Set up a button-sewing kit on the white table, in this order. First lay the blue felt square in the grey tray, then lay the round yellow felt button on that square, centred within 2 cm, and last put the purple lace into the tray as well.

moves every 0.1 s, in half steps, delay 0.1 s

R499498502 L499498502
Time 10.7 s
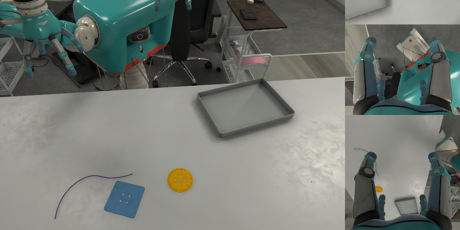C548 R424585376501600500565500576126t500427623i572500623m500572623r428500623e367566406 L498580453500600500435500424126t500573623i573500623m500427623r427500623e534559506

Ri502500499r498500499
Ri509500496r491500496
Ri512500494r488500494
Ri519500488r481500488
Ri515500490r485500490
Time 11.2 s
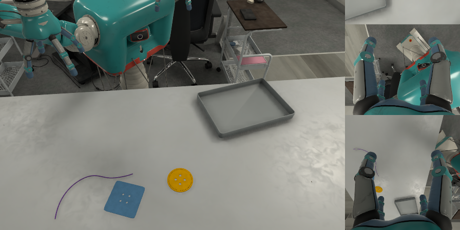C548 R424586376501600500565500576126t500427623i579500620m500572623r421500620e367566406 L498580453500600500435500424126t500573623i573500623m500427623r427500623e534559506

Ri511500492r489500492
Ri506500495r494500495
hold
hold
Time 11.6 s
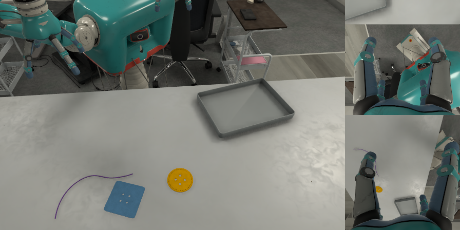C548 R424586376501600500565500576126t500427623i595500610m500572623r405500610e367566406 L498580453500600500435500424126t500573623i573500623m500427623r427500623e534559506

R499496497
R496498488499500496500
R490500473499500491500
R484506454501500485500
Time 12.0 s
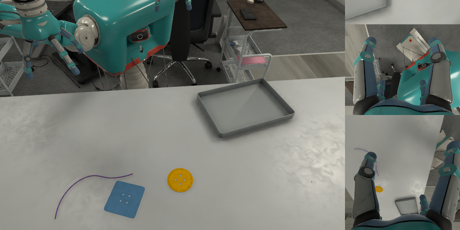C548 R423586374503600500565498576126t500427623i596500609m500572623r404500609e367568405 L498580453500600500435500424126t500573623i573500623m500427623r427500623e534559506

R482512437500502481500e492540474
R480522421501502479500e496546467 L498496499
R484534410501500477500e501558460
R489550401501498477500e512566451
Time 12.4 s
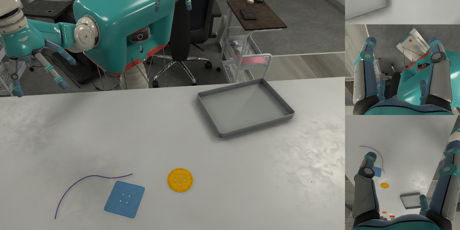C548 R420590359517599501565488575126t500427623i596500609m500572623r404500609e366579397 L498580453500600500435500424126t500573623i573500623m500427623r427500623e534559506

R499566398502496482500e527570446
R514580399503494486500e542572445
R533590404501492490500e556568447
R551596414501488496500e575558448
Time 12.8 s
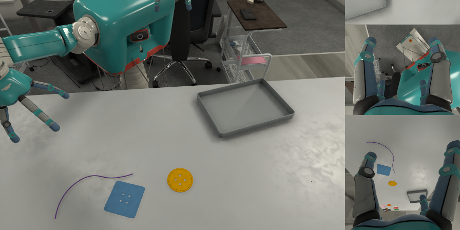C548 R422607337530595505559478577126t500427623i596500609m500572623r404500609e375594386 L498580453500600500435500424126t500573623i573500623m500427623r427500623e534559506

R567594428501482503500e589548456
R581586443497480508500
R586574458494478513500
R588560471492474516500
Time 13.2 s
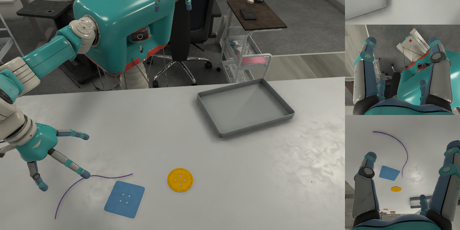C548 R438627322526596509549479585126t500427623i596500609m500572623r404500609e396603377 L498580453500600500435500424126t500573623i573500623m500427623r427500623e534559506

R586542483491474520500
R579526491489476520500
R567514496488478517500
R554504497488482515500
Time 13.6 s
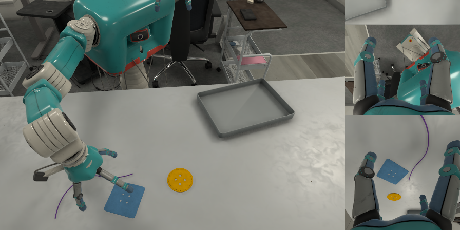C548 R454636319512599507535489593126t500427623i596500609m500572623r404500609e413603376 L498580453500600500435500424126t500573623i573500623m500427623r427500623e533559506

R540498499491486514500
R527494501492490510500
R515494501496494505500
hold
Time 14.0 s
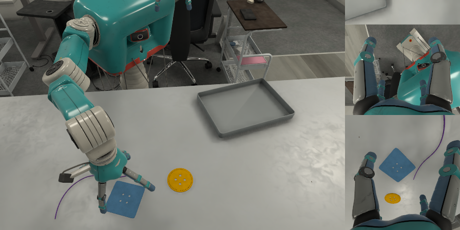C548 R464636319500600500524500597126t500427623i596500609m500572623r404500609e426601378 L498580453500600500435500424126t500573623i573500623m500427623r427500623e533559506

hold
hold
hold
R499498502
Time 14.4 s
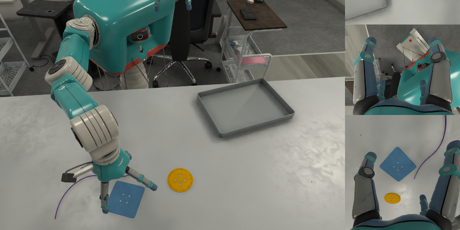C548 R464636318500600500524500597126t500427623i596500609m500572623r404500609e426601378 L498580453500600500435500424126t500573623i573500623m500427623r427500623e533559506

R499496502
R497494503
hold
hold
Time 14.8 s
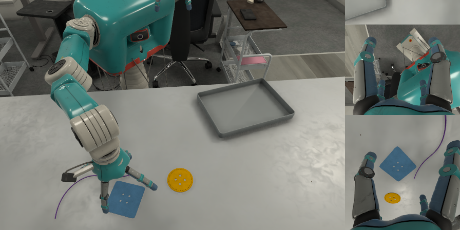C548 R464636319500600500524500597126t500427623i596500609m500572623r404500609e425601378 L498580453500600500435500424126t500573623i573500623m500427623r427500623e533559506

hold
R502512494498500499500t500505500m500495500
R504526489t500512500m500488500
R505534487498500499500t500512500m500489500
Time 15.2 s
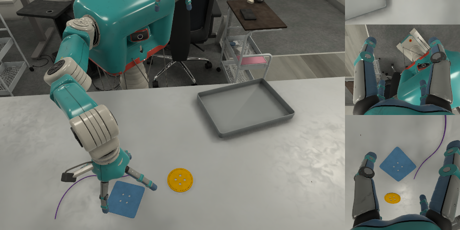C548 R464638318500600500524500597125t500430623i596500609m500569624r404500609e427602378 L498580453500600500435500424126t500573623i573500623m500427623r427500623e533559506

R506534489497502497500t500510499m500490499
R503536492t500507500m500490500
R500536494t500505500m500489500
R501530496498500499500t500505500m500488500
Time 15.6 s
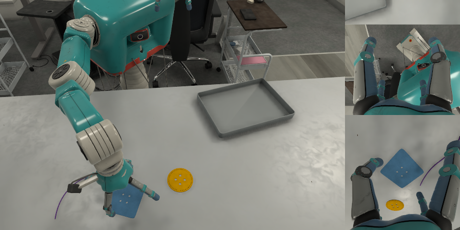C548 R465646315502600499525501597098t500444623i596500609m500555623r404500609e428606378 L498580453500600500435500424126t500573623i573500623m500427623r427500623e533559506

R500522500t500506500m500489500
R499510502t500507500m500489500
Rt500508500m500488500
Rt500508500m500488500
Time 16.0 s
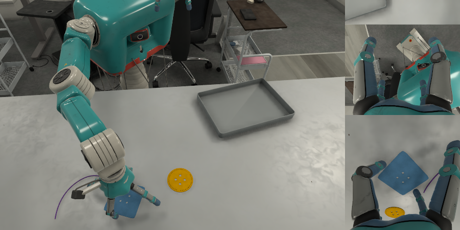C548 R466651315502600498525502597080t500450623i596500609m500544623r404500609e426608377 L498580453500600500435500424126t500573623i573500623m500427623r427500623e533559506

Rt500508500m500495500
Rt500510500m500494500
Rt500512500
R498500499t500505499i499500501m500490498r501500501
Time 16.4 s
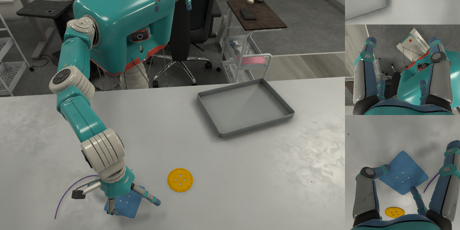C548 R466651315502600498525502597061t500460623i596500609m500534624r404500609e426608377 L498580453500600500435500424126t500573623i573500623m500427623r427500623e533559506

R496506501t500501500i501500500m500498500r499500500
R497508501t500505499m500494498
R497504501501500498500t500515496i497500503m500484494r503500503
R499502502t500503500i499500500m500503500r501500500
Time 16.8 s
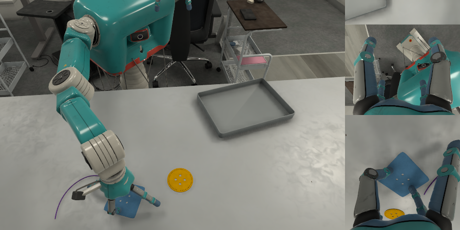C548 R465653315502600498525502597044t500469623i596500609m500527622r404500609e425609377 L498580453500600500435500424126t500573623i573500623m500427623r427500623e533559506

Ri501500499m500507502r499500499
R500502500t500494502
Rt500495502i503500497m500506502r497500497
Rm500506502
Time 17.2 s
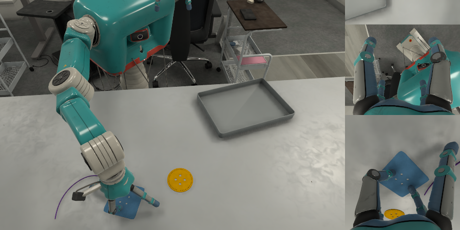C548 R465653315503600498525501597040t500473622i594500610m500526622r406500610e426609377 L498580453500600500435500424126t500573623i573500623m500427623r427500623e533559506

Rt500495502m500507502
Rt500494502i503500497m500508502r497500497
Rt500493502m500509502
Rt500496501i502500498m500506502r498500498
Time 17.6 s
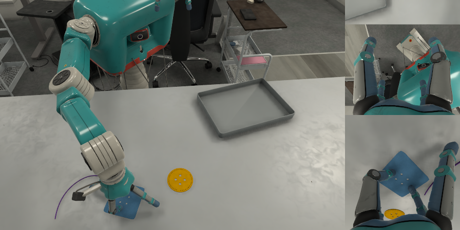C548 R466653315503600498525501597041t500472623i594500611m500527622r406500611e426609377 L498580453500600500435500424126t500573623i573500623m500427623r427500623e533559506

Rt500497501m500504502
Rt500499501m500502502
R497502501t500501500m500499500
Rt500504499i501500499m500494499r499500499
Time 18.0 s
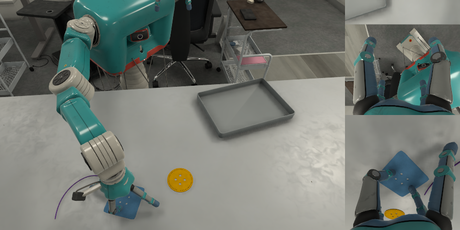C548 R466653315503600498525501597042t500472623i593500611m500527623r407500611e426609377 L498580453500600500435500424126t500573623i573500623m500427623r427500623e533559506

R498502499t500505499i499500501r501500501
Ri498500502m500495499r502500502
Rt500503499i498500502m500496499r502500502
Rt500503499m500496499
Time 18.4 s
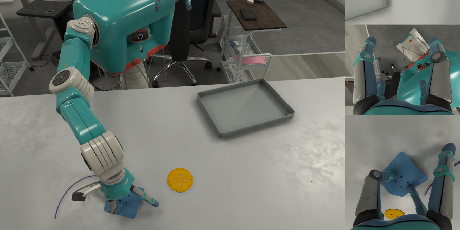C548 R466653315503600498525501597032t500477622i591500613m500522622r409500613e426609377 L498580453500600500435500424126t500573623i573500623m500427623r427500623e533559506

Ri498500501r502500501
Rt500502500
hold
R499500502i502500499r498500499
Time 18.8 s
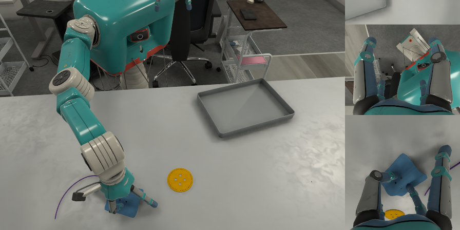C548 R465653315503600498525501597027t500479621i586500617m500520621r414500617e426609377 L498580453500600500435500424126t500573623i573500623m500427623r427500623e533559506

Rt500501500m500498500
hold
Rt500501500
Rt500501500
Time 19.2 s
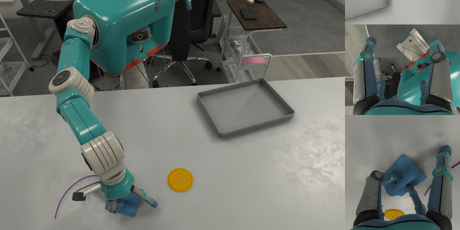C548 R466653315503600498525501597025t500480621i588500615m500519621r412500615e425609377 L498580453500600500435500424126t500573623i573500623m500427623r427500623e533559506

Rm500499500
Rt500501500
Rm500499500
hold
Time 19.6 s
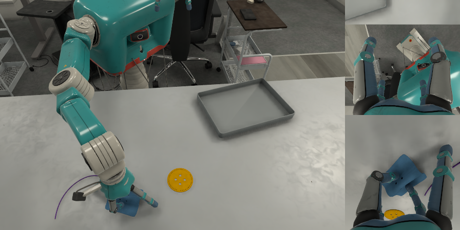C548 R466653315503600498525501597024t500481621i589500615m500518621r411500615e425609377 L498580453500600500435500424126t500573623i573500623m500427623r427500623e533559506

Rm500499500
R501490503t500501500
R504474508
R507454511500498500500m500499500
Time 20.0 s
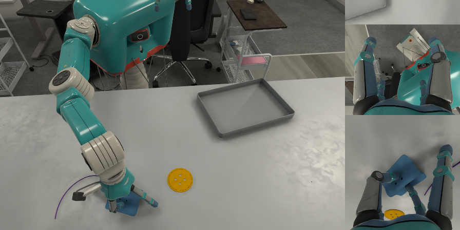C548 R466652315503600498525501597022t500481621i589500615m500517621r411500615e425608377 L498580453500600500435500424126t500573623i573500623m500427623r427500623e533559506

R509438516500496500500t500501500
R521428526500492500500m500499500
R533422541500488500500m500499500
R544430555501488503500t500501500m500498500
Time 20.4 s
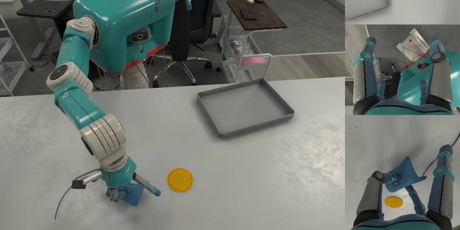C548 R469641319503600498521501598021t500482621i589500615m500517621r411500615e426604377 L498580453500600500435500424126t500573623i573500623m500427623r427500623e533559506

R555446568501486503500
R564466577500484500500t500501500e504492501
R567484582500484500500t500502500e499484502
R566494584502484501500m500499499e507478504
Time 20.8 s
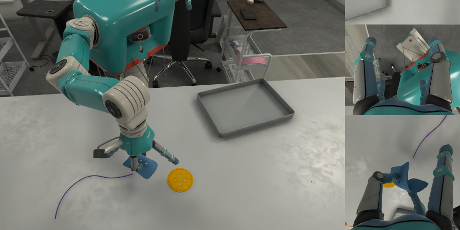C548 R482629335502600498509502600018t500483621i589500615m500515621r411500615e427599378 L498580453500600500435500424126t500573623i573500623m500427623r427500623e533559506

R566498584502484501500e521482505
R568498585502484501500t500501500m500498500e531488508
R568496585502484501500e536484512
R569498583502484501500
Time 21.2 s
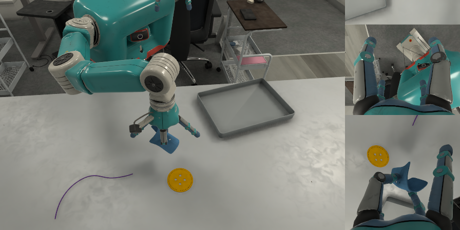C548 R497629354501600499497501600016t500485621i589500615m500514621r411500615e433595380 L498580453500600500435500424126t500573623i573500623m500427623r427500623e533560506

R569496583502482501500m500500501
R566496584500482500500t500500501i501500499m500501501r499500499
R566496584500484500500t500499501i502500498m500502501r498500498
R567498582502486501500
